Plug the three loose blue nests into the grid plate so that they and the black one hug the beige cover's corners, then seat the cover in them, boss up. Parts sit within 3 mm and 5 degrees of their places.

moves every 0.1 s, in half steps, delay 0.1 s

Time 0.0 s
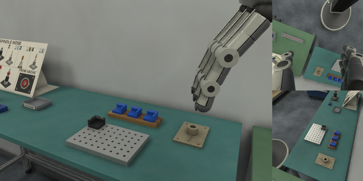C521 R545525320500600500401500515152t500408676i530590678m500590678r470590678e478420256

hold
B504500504
B514500515
B528501530
R499502508 B541502544
R497502508 B551502553
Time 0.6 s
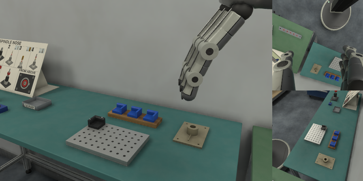C521 R540525334500600501400500508152t500408676i530590678m500590678r470590678e478420263

B557503559
B560503564
B559503563
B555503559
B548503551
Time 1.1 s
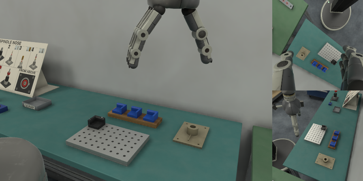C521 R516525385500600500401500485152t500408676i530590678m500590678r470590678e472420300

B538502538
R502498496 B525501524
B511501510
R505498493
hold
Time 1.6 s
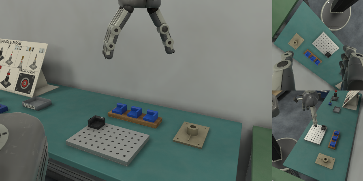C521 R502525406501600500403500475152t500408676i530590678m500590678r470590678e465420321

R500500500
hold
hold
hold
hold
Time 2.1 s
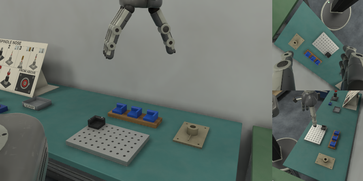C521 R502525405500600500403500475152t500408676i530590678m500590678r470590678e465420320

hold
Ri500502499r500502499
Ri500510495r500510495
Ri500520490r500520490
Ri500523487r500523487
Ri500525484r500525484
Ri500516489r500516489
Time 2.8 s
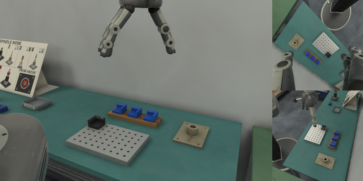C521 R502525405500600500403500475152t500408676i530607670m500590678r470607670e465420320

Ri500511491r500511491
Ri500504496r500504496
hold
R500502504500504500500t500508500m500493500
R503508510500512500500t500512500m500488500
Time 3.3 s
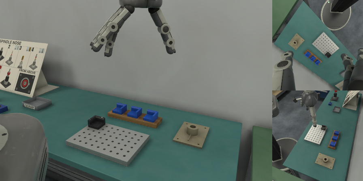C521 R502525405500600500403500475152t500407676i530624657m500590678r470624657e465420320

R506518522500528500500t500511500m500489500
R512532539500548500500t500509499m500490499
R513542553500562500500t500508499m500489499
R516550561500572500500t500507500m500489500
R516556563500578500500t500507500m500488500
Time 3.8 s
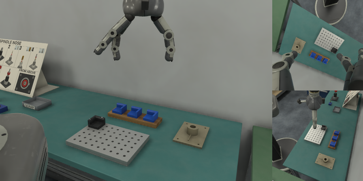C521 R504531413500600500400500510128t500422676i530625657m500573678r470625657e473424328

R518562565502582498500t500507500m500487500
R518564567502582498500t500507500m500488500
R516568569502582498500t500508500m500488500
R516572569502582498500t500508499m500488500
R518576567502582500500t500509500m500488500e523558570
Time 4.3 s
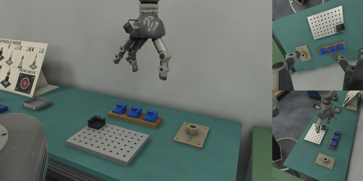C521 R509549431500600499436501577101t500431676i530625657m500556678r470625657e482436347

R518580567502582500500t500509500m500488500e518564569
R518586565502582498500t500510500m500488500e511568571
R516590563504576498500t500510500m500488500
R515588557504568498500t500510500m500488500
R512580547502558498500t500510500m500488500
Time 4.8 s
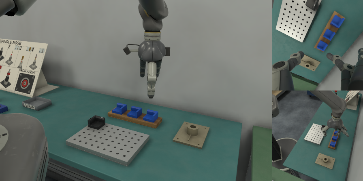C521 R513571449499600499509501600071t500444676i530625657m500538678r470625657e486455368

R509562535502542498500t500511500m500494500
R506544524504526500500t500512500m500495500
R503526512504514500500t500512500m500496500
R502518504502506500500t500512500
R500522502502502500500t500513500
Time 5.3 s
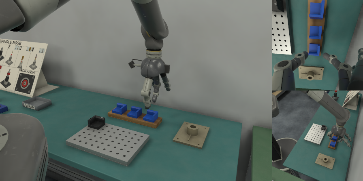C521 R515587458499600499543501590045t500459676i530625657m500527678r470625657e486468378

R502522502502502498500t500502499m500497499
R502512500t500509497i500496504m500485495r500496504
R498504500500500500500t500505500i500501500m500501500r500501500
R498500500t500510498i500497503m500490497r500497503
Rt500499501i500501499m500508503r500501499
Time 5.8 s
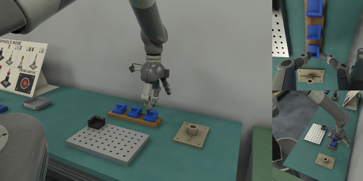C521 R516591458500600500545500589023t500470675i530624658m500517675r470624658e486470379

Rt500501501i500501499r500501499
Rt500499501i500503497r500503497
R502502500
R504504502i500503497m500501500r500503497
R506514503500502500500t500505500m500494500r500503498
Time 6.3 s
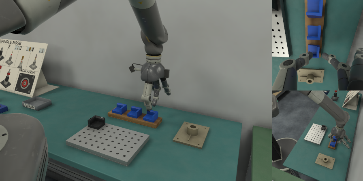C521 R516591458500600500545500590028t500473676i530622659m500524678r470622659e486471379

R504530502i500503497m500494500
R500540500
R500530500t500505500m500494500
R500512500t500505500m500494500
R500502500m500494500
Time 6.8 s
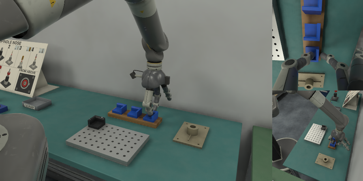C521 R517598459500600500545501589017t500478676i530621660m500518678r470624657e487475381

Rt500504500m500494499
Rt500504500m500494499
Rt500504500m500499499
Rt500502499m500496498
Rt500512495i500501499m500480490r500496504
Rt500522489i500497502m500465480r500493506
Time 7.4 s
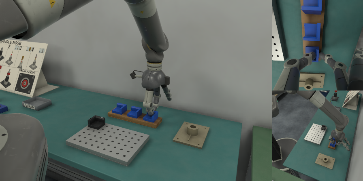C521 R517598459500600500545500589007t500482676i530621660m500513678r470625657e487476381

Rt500527486i500494505m500459474r500493506
Ri500493506r500492506
Ri500495504r500492506
R498496500t500525487i500495503r500492506
R498482500r500492505
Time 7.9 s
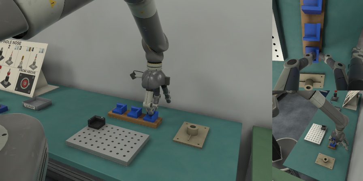C521 R517599459500600500545500589003t500484675i530612667m500511677r470614666e487476381

R498460498i500497502r500492505
R495438492500506500500r500492505
R486434477500520500500r500492505
R469454449500546500500
R455480422500566500500
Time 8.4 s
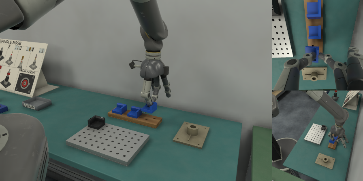C521 R514586455500600501555499583003t500484675i530605672m500510677r470602673e485466377

R448494410500576500500e464426461
R447496408498578500500
R447498408498578502500
R446500411498578502500
R446500411498578502500
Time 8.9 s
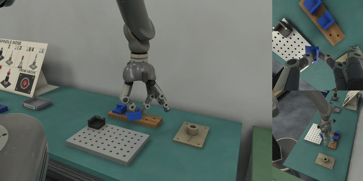C521 R500585430500600501597500525003t500484675i530606672m500510677r470600675e474446367

R448500412498576500500
R450500416498572500500
R457508428498560500500
R471528450498542500500
R483544471498524500500
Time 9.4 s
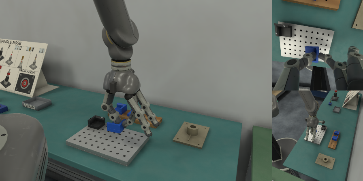C521 R487586408500600500592500461003t500484675i530606672m500510677r470600675e461435360

R493544489498510500500
R498530498
R498514500
hold
R500500500
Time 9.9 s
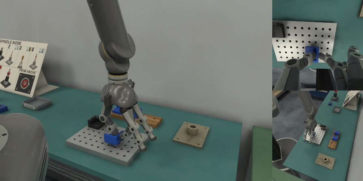C521 R486594406500600500589500454003t500484675i530606672m500510677r470600675e461439364

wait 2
R500500498
R498502496
R498506496
R498508498
R500510500
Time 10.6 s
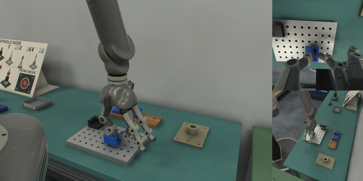C521 R485595405500600500589500455003t500484675i530606672m500510677r470600675e461439365

R500512500
R500512500
R500510500
R500506500
hold
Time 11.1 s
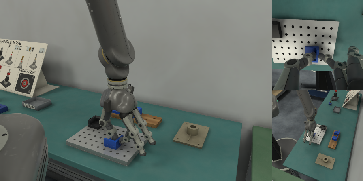C521 R485598405500600500589500455003t500484674i530606672m500511677r470600675e462441367

hold
Rt500513495i500501499m500479490
R500500500t500500499i500501500m500499500
Rt500498500m500501500
R500500500t500497500i500502499m500502500
Rt500497500m500503500
Rt500492500i500506496m500510500r500507496
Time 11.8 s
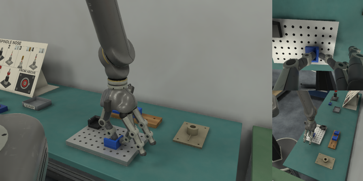C521 R485598405500600500589500455008t500481675i530606671m500513678r470600675e462441367

Rt500489501i500511492m500513500r500514491
Rt500487501i500509493m500510500r500515490
Rt500489501i500509493r500514490
Rt500491501i500509492r500513490
R498486500i500509493
